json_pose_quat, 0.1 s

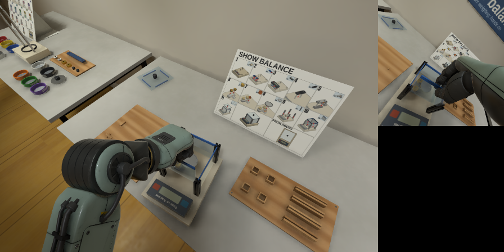R 443 282 219, 10 -3 -99, 94 33 9, 0, tips 20 47 148, 32 63 150, 8 65 150, -13 52 67. Base. Camera 347 68 661, 34 50 -79, 80 -60 -3
{"arm": {"position": [0.443, 0.282, 0.219], "rotation": [0.050, 0.579, 0.813, 0.020], "gripper": 0.000, "thumb": [0.020, 0.047, 0.148], "index": [0.032, 0.063, 0.150], "middle": [0.008, 0.065, 0.150], "ring": [-0.013, 0.052, 0.067]}, "base": [0.000, 0.000, 0.000]}

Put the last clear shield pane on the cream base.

{"arm": {"position": [0.444, 0.280, 0.214], "rotation": [0.046, 0.580, 0.813, 0.020], "thumb": [0.025, 0.065, 0.141], "index": [0.029, 0.052, 0.145], "middle": [0.007, 0.056, 0.146]}}
